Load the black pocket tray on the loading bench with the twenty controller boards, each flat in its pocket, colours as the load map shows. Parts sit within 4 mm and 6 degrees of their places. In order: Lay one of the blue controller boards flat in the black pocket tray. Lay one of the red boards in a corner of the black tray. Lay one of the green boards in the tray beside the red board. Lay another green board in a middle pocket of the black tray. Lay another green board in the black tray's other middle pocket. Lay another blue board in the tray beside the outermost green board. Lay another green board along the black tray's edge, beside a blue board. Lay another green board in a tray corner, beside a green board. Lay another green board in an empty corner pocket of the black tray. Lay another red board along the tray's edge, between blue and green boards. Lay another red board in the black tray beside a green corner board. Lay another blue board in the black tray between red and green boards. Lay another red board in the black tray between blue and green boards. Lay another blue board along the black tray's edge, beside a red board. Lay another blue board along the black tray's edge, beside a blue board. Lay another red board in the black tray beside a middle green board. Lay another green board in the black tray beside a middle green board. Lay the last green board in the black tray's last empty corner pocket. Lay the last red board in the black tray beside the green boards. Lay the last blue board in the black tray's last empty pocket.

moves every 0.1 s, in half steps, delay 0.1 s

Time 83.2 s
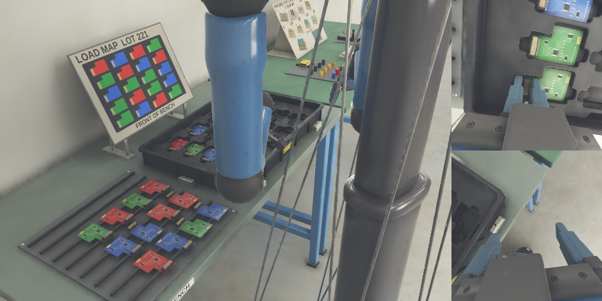C530 R603651589492590543598500519094e590616488 L509669513479597514555500584017e506616426

L500486500
L497468499500500500508
L484450489500494500500
L468442477500488500500
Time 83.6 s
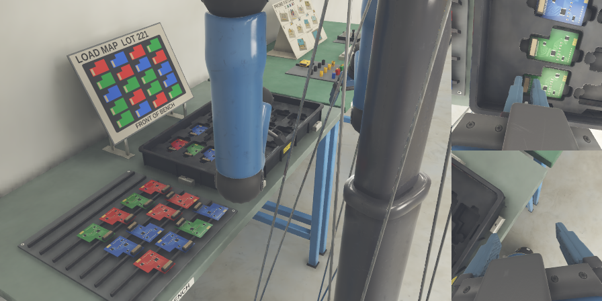C530 R603652590492590543598500519094e590616488 L508664513479597514554500584017e506616426

L443454460500478500500
L422470447498470501500
L412486438498466501500
L410496435501466502500
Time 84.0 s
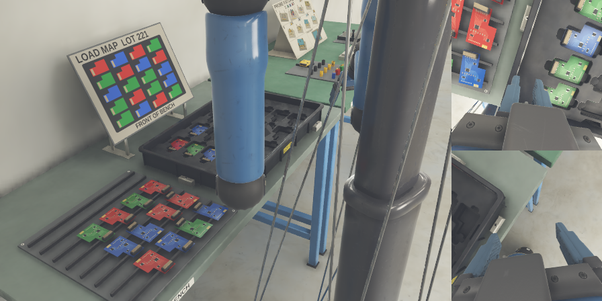C530 R603652590492590543598500519094e590616488 L494655503477597510538500592025e507616420

L410500435501466502500
L411500436499464503500
L409500437499464503500
L408500435498464501500
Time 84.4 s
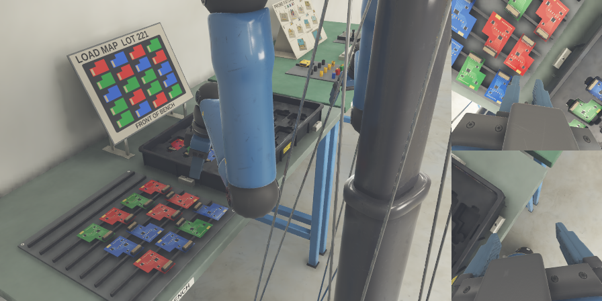C530 R603651589492590543598500519094e590616488 L475655488475597503512500599025e512615412

L408500435498464501500
L408500435499466503500
L410502435499466503500
L410500435499464503500
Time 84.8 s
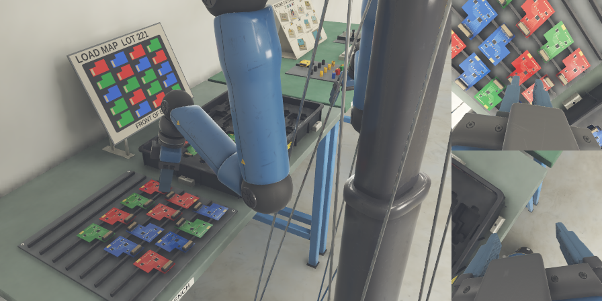C530 R603651590492590543598500519094e590616488 L455655474475597497486500599025e519614415

L411500436499464503500
L411500436498464501500
L408500435498466501500
L408500435499466503500
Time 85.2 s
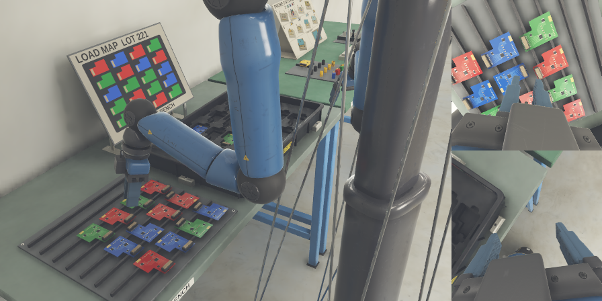C530 R603652590491590543598500519094e590616488 L436655460477597490460500591025e517616424

L410500435499464503500
L410500435498464501500
L411500436498464501500
L412500438498464501500
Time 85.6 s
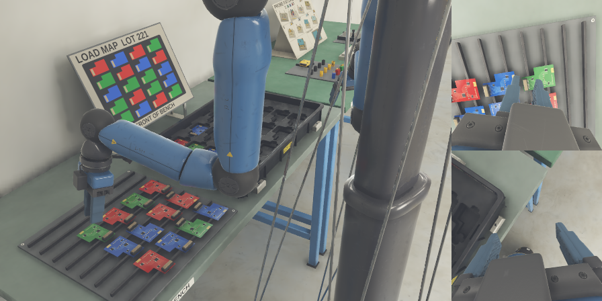C530 R603651590492590543598500519094e590616488 L416655445480597484437500577025e504617432

L420498443500470500500
L433498453501474502500
L452498466499480503500
L469498479498488501500
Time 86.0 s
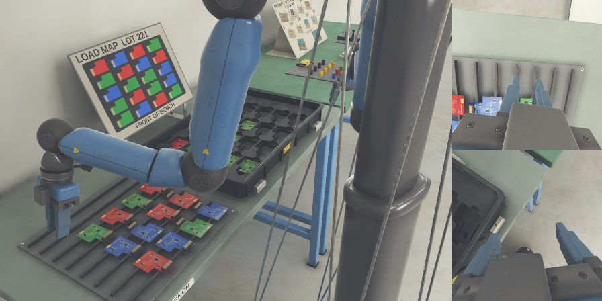C530 R602651590492590543598500519094e590616488 L400655434484597480421500562025e488615434

L484498489
hold
hold
hold
B500497500
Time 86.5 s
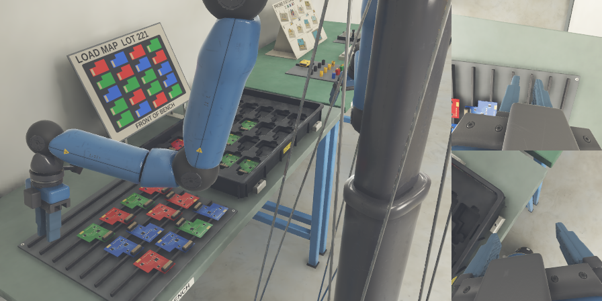C530 R603652590492590543598500519094e590616488 L397655432485597479419500559025e484614434

B502489500
B504478500
B506466500
B507456500
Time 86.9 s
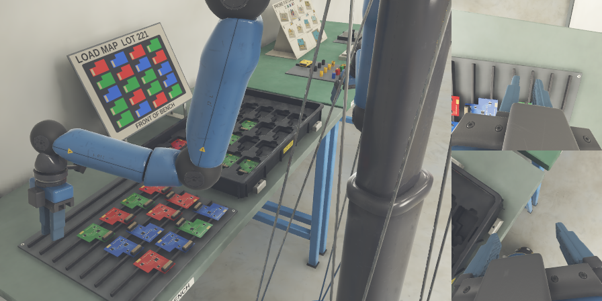C530 R605651592492590543598499519094e593616492 L400656434485597480419500559025e487614438

L508494508 B509448500
B510443500
B510441501
B510440501
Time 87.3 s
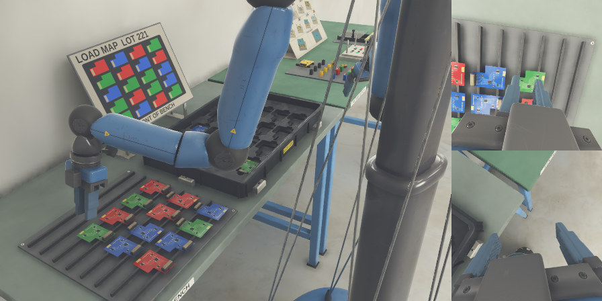C530 R621652610492590543598500519094e609616509 L416655452485597479419500559025e502614454

B510442500
B510446500
B508452500
B507460500
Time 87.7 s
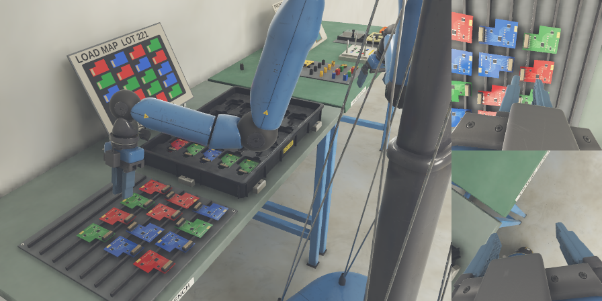C530 R636652627491590543598500519094e626616528 L432655469485597479419500559025e520614473

B505471500
B503483500
B501493500
hold
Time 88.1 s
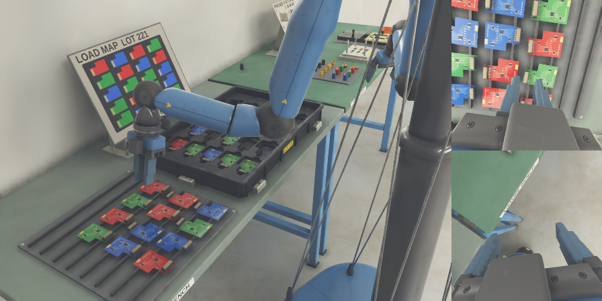C530 R648652640491590542598501519094e635616538 L444654482485596479419500559025e529614483

hold
hold
hold
L503500503
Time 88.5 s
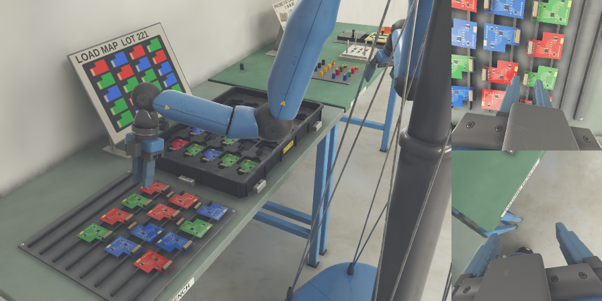C530 R647651639492590543598500519094e635616538 L442655481485597479419500559025e529614484

L502514504
L501534502
L498554501
L499566503
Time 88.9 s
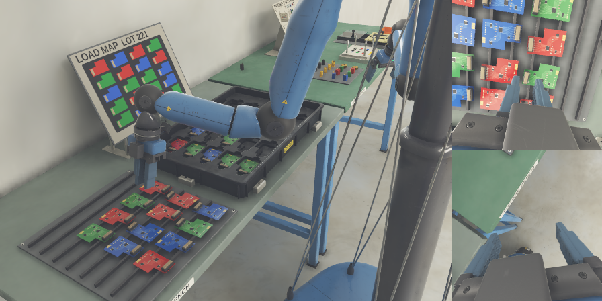C530 R648652640491590543598500519094e636616539 L443659482485597479419500559025e530614484

L500554504
L502536504
L501520502
L500510500
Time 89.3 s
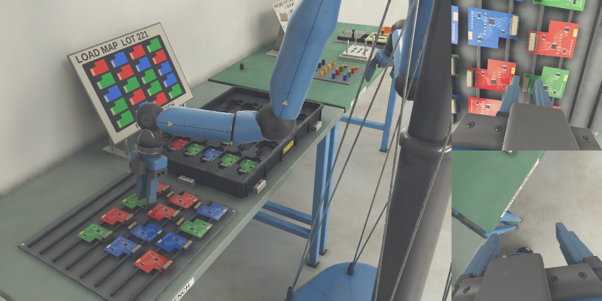C530 R648651640492590543598500519094e635616538 L443671482485597479419501559025e531614484

hold
hold
L500500500500500500475
hold
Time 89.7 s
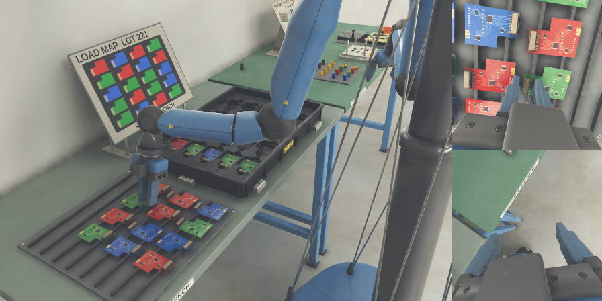C530 R648651640492590543598500519094e635616538 L443672482485597479419500559025e531614484

hold
hold
hold
hold
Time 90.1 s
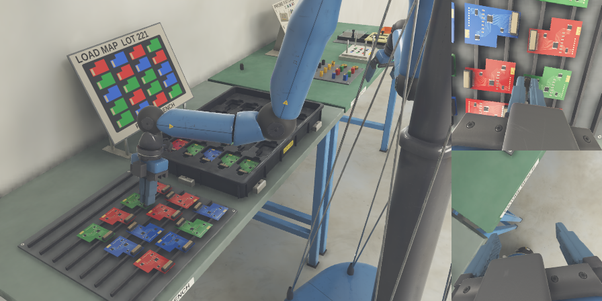C530 R648651640492590543598500519094e635616538 L443672482485597479419500559010e531614484

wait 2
L500484500
L501466502
L506450513500504500500
L513440529498510501500
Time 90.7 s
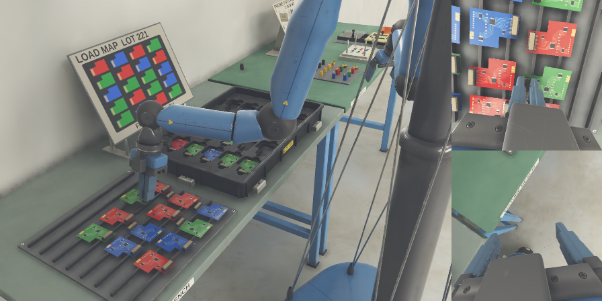C530 R648651640492590543598500519094e635616538 L443667483485597479419500559010e531614484

L522442554498516501500
L531452576498524501500
L534470588498528501500
L537486593501530502500
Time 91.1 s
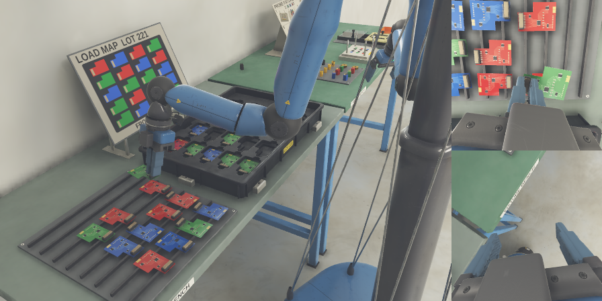C530 R648651640492590543598500519094e635616538 L448655496480596480429500570010e534615486

L538496597501530502500
L538500597501530502500
L537500595500530500500
L538500597500530500500
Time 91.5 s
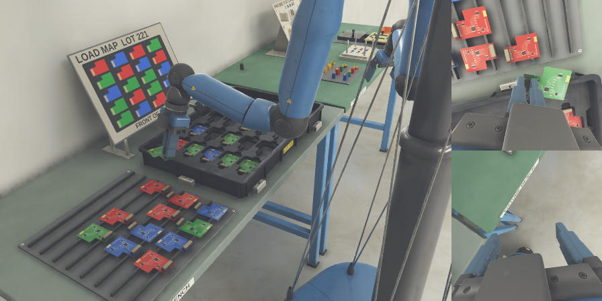C530 R648651640492590543598500519094e635616538 L457654518475596485447500585010e539615488

L538500597501530502500
L538500597501530502500
L538500597501530502500
L539500599501530502500
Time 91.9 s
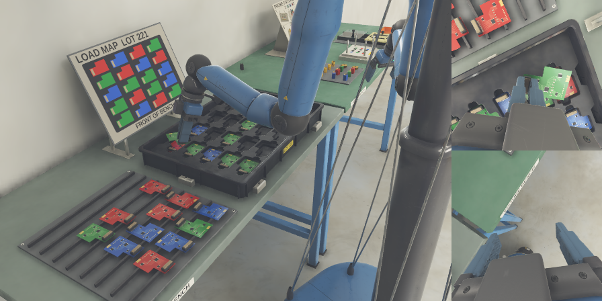C530 R648651640492590543598500519094e635616538 L465654539471595490468500595010e540615491

L539500599501530502500
L538500597501530502500
L538500597503532501500
L541500598503532501500
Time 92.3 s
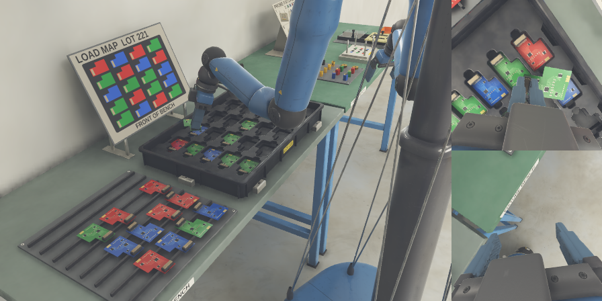C530 R648651640492590543598500519094e635616538 L474654561468595497490500600010e539614498

L541500598501530502500
L540498596501530502500
L540498596503530501500
L540500596503530501500
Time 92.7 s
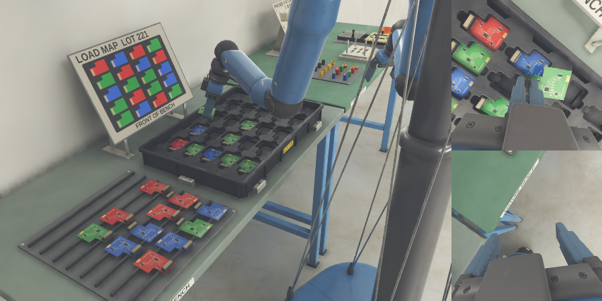C530 R648651640492590543598500519094e635616538 L482654582467594505514499599010e538611508

L540500596501530502500
L540502596501530502500
L542510595503530501500
L541516593503530501500
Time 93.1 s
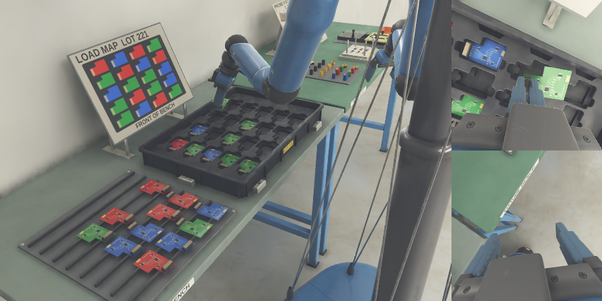C530 R648651640492590543598500519094e635616538 L491655604467594513536499593010e538607520

L533520580503526501500
L526524565503520501500
L519524544503514501500
L511520526502510499500
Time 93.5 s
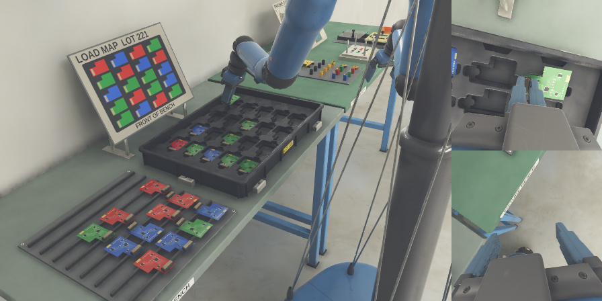C530 R648652640492590543598500519094e635616538 L498660621469593520552499585010e538600531

L505510511
L501502502
hold
hold
hold
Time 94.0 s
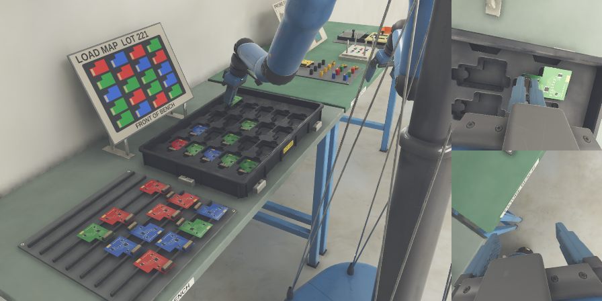C530 R648651640492590543598500519094e635616538 L499662623471593521555498584010e538598534

hold
L499500498
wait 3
L502504499
L505512498
L505514498498500501500
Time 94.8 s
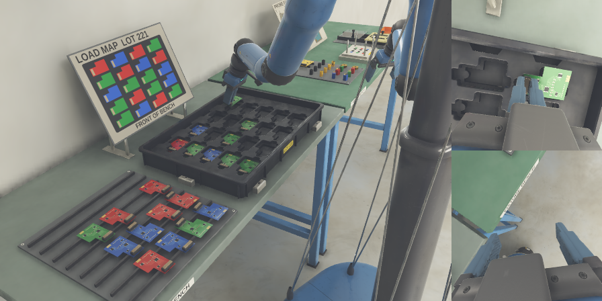C530 R648651640492590543598500519094e635616538 L499663623470593521555498584010e538598534

L502514499
L500510500
L501506497
L503506497
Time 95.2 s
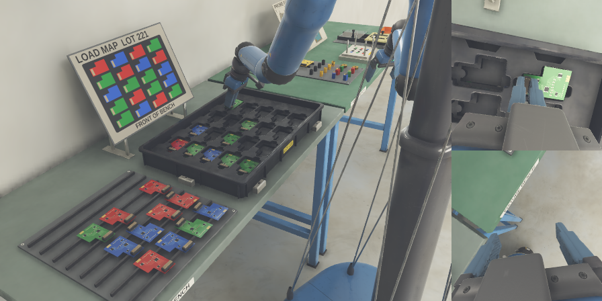C530 R648652640492590543598500519094e635616538 L500666623470593521555499584010e538598534

L504508498499500498500
L502512499493500490500
L496512502486500484510
L496508502488500488507
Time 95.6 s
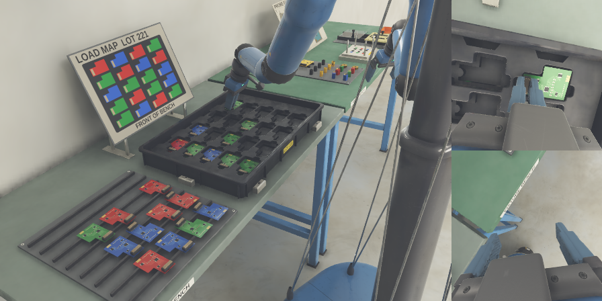C530 R648651639491590543598500519094e635616538 L500668622473595519555499584010e537597536

hold
hold
hold
hold
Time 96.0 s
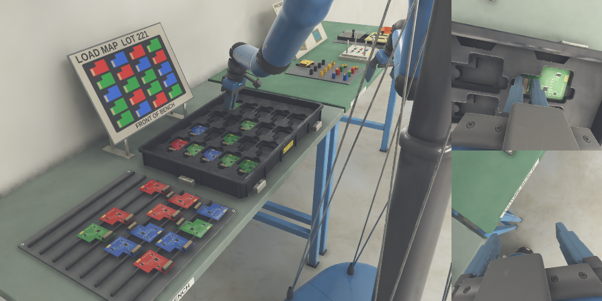C530 R648652640492590543598500519094e635616538 L500669623478597514555500584019e535592540

hold
L500500500
hold
hold
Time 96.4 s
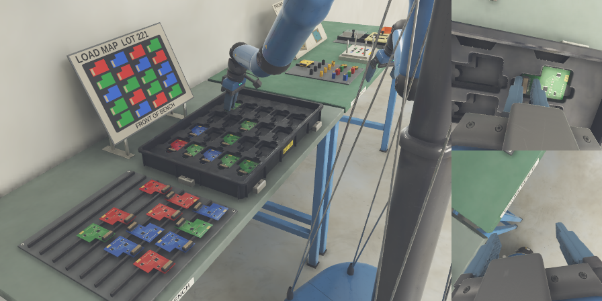C530 R648651640492590543598500519094e636616538 L500669622478597514555500584017e535592540

hold
L499482498
L498466496500502500508
L492458477500508500500
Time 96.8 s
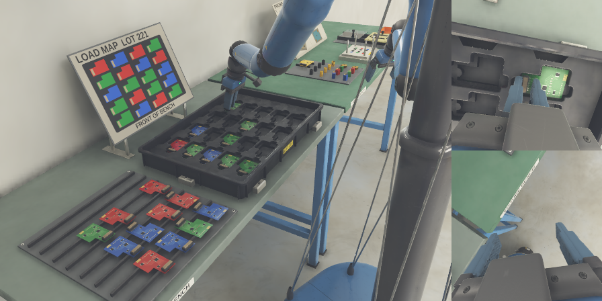C530 R648652640492590543598500519094e635616538 L500666622478597514555500584017e535593539

L485458452500516500500
L476464430500524500500
L468474413500530500500
L467484405500534500500
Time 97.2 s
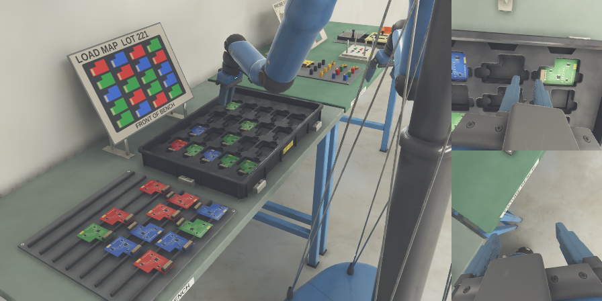C530 R648652640491590543598500519094e635616539 L496658611480597517566500575025e536602528

L468492403500536500500
L466498403500536500500
L467500405498534501500
L469500404498534501500
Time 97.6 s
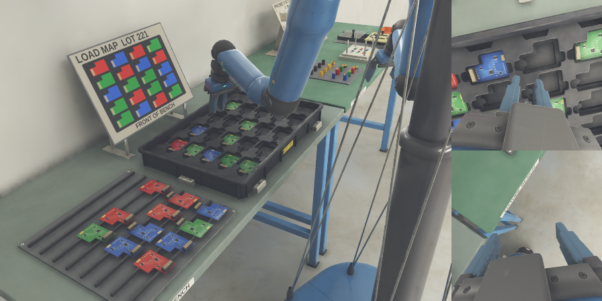C530 R648651640491590543598500519094e635616538 L489656589486596522584500555025e537610510

L469500404500534500500
L468502403500534500500
L466502403498534501500
L468500403498534501500
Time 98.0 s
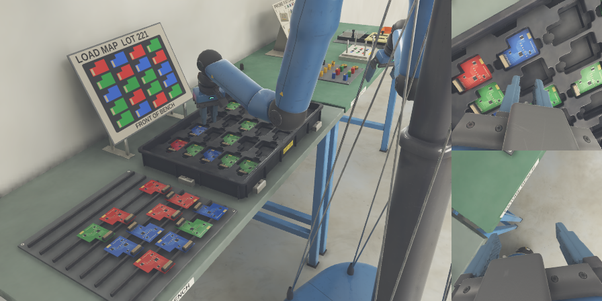C530 R648651640491590543598500519094e635616539 L482656568492596525595500531025e539614496

L469500404500534500500
L469500404500534500500
L469500404498534501500
L468500403498534501500
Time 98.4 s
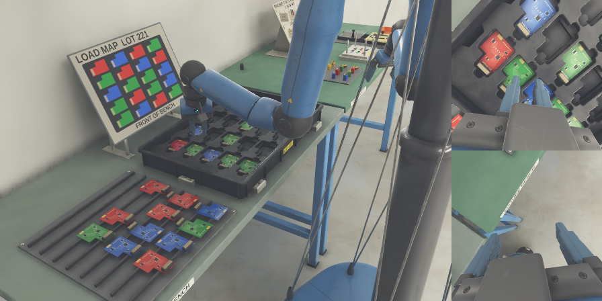C530 R648652640491590543598500519094e635616538 L475656546499596527600500505025e541616488

L468502403498534501500
L469502404498534501500
L469500404498534501500
L468500403498534501500
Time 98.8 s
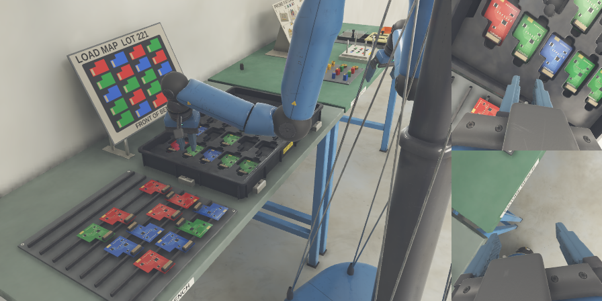C530 R648651640491590543598500519094e635616538 L469656525505596526598500479025e540616485

L466502403497534499500
L467510405497534499500
L469520409498532501500
L476536425498524501500
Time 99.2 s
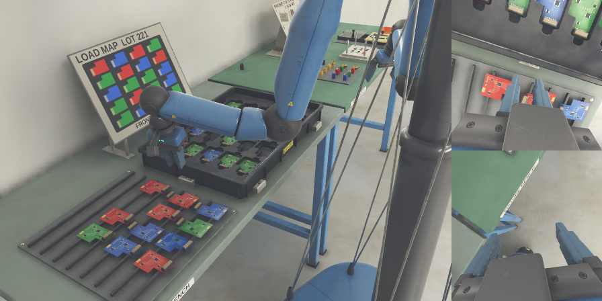C530 R648651640491590543598500519094e635616538 L462658504512596524589500454025e534615483

L481546447498518501500
L488542468498512501500
L493528484498506501500
L499514494
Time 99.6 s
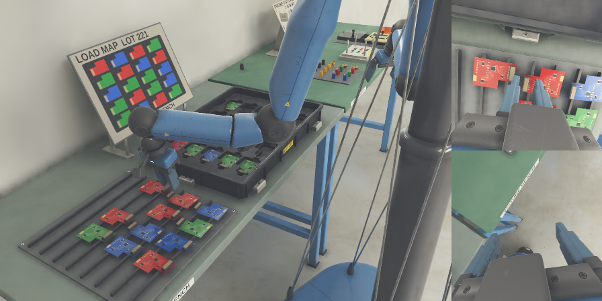C530 R648651639491590543598500519094e635616538 L459666493515596522582500443025e530614481

L499504498
hold
L500500500
L500502500
L500514500
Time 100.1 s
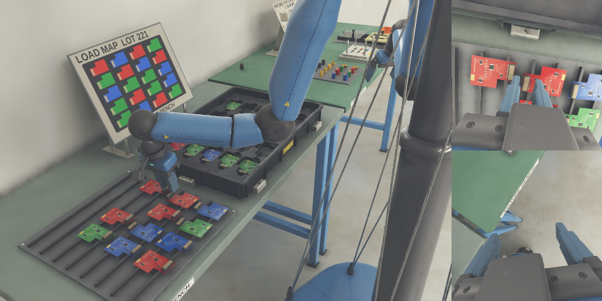C530 R648651640492590543598500519094e635616538 L458668493515597522582500443025e529614481

L500524500
L501522502
L500514500
L500506500
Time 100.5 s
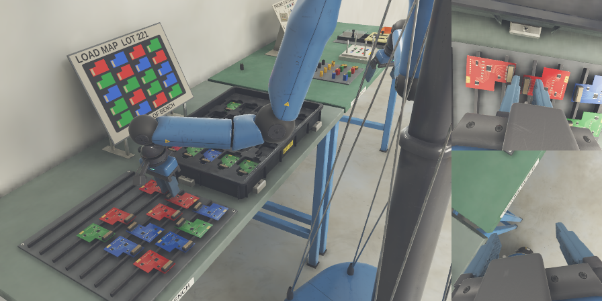C530 R648651640492590543598500519094e635616538 L458672493515596521582500443025e529614481

hold
L502500499500500500475
hold
L500498500
hold
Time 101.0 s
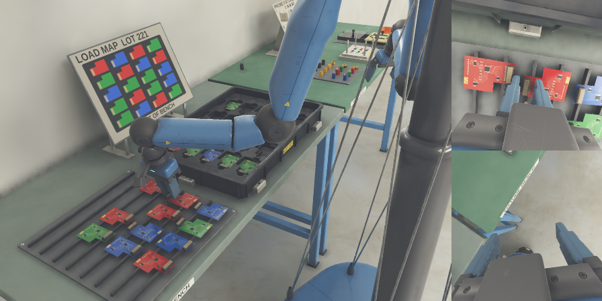C530 R648651640492590543598500519094e635616538 L458673493515597521582500443025e530614481

hold
L500500500
hold
hold
L500484500
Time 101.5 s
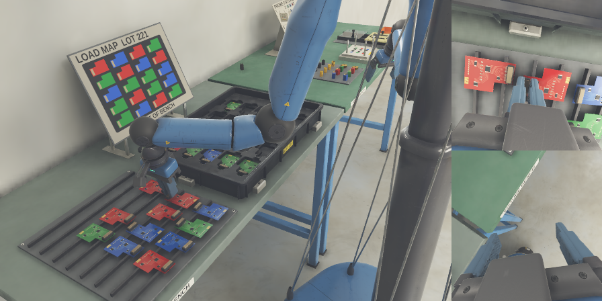C530 R648651640492590543598500519094e635616538 L458672493515597521582500443010e529614481

L501466502
L503448512500494500500
L507436525502488499500
L511436550502480499500
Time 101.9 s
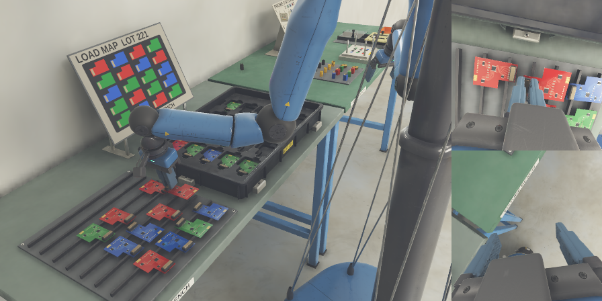C530 R648651640492590543598500519094e635616538 L459664495514597522584500446010e530614481

L517448573501470497500
L520472585503464497500
L521490587504464498500
L521498587504464498500
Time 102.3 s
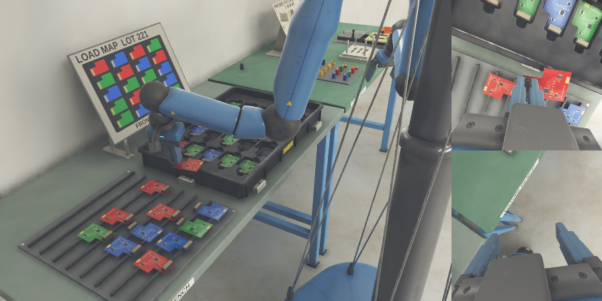C530 R648652640492590543598500519094e635616538 L462655511510596526594499467010e533615483

L520500585504462498500
L519500583504462500500
L519498583504464500500
L520500585504464500500
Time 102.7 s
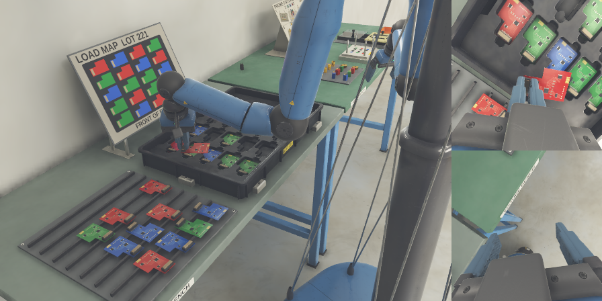C530 R648651640492590543598500519094e635616538 L467654530502596529600500495010e538615486

L520500585504464500500
L520500585504462500500
L519500583503462501500
L519500583503464501500
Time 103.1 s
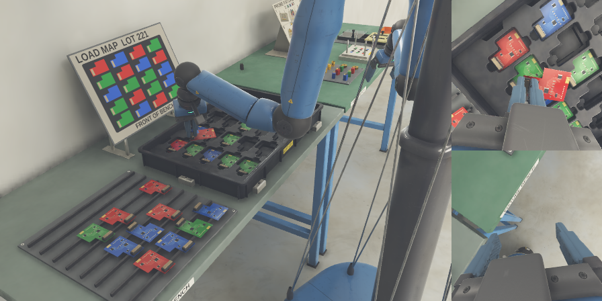C530 R648651640492590543598500519094e635616538 L471655549493595531597499523010e541616488

L519498583504464500500
L520498581504464500500
L520500581503464501500
L521502583503464501500
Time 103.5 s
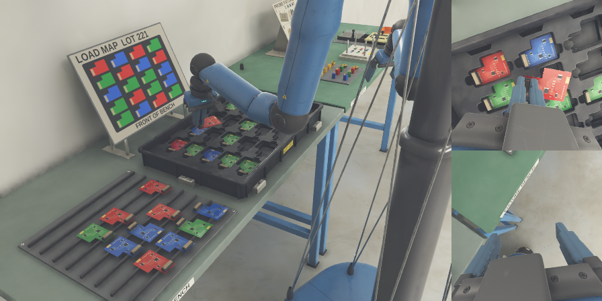C530 R648651640492590543598500519094e635616538 L475654567484594529587499549010e540615493

L521504583503462501500
L520510581503462501500
L521514578504464500500
L520520570503470501500
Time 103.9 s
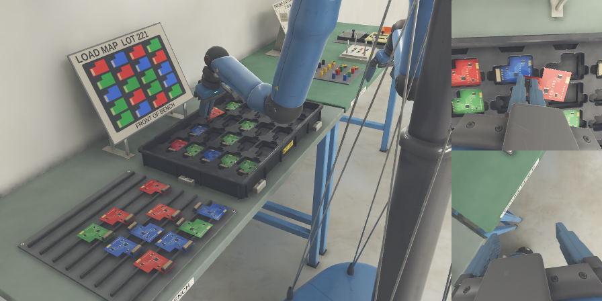C530 R648651640492590543598500519094e635616538 L480656585475594525569499572010e538613503

L517524558503474501500
L511522541503480501500
L507518525503488501500
L503510512
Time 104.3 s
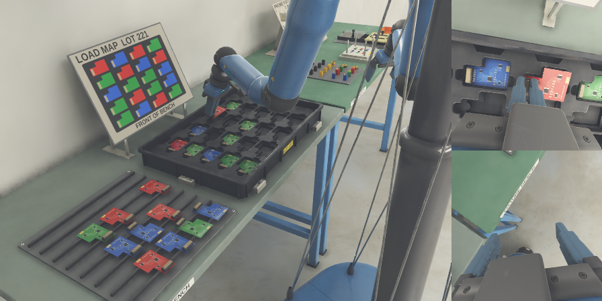C530 R648652640492590543598500519094e635616538 L483662597470593521555499583010e536609512

L501502502500498500500
hold
hold
L500512500
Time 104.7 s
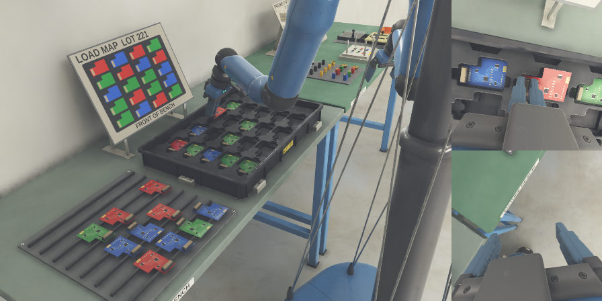C530 R648651640492590543598500519094e635616538 L483662598470593521554499584010e536609514

L499522498
L501518497
L501510497
L503508497
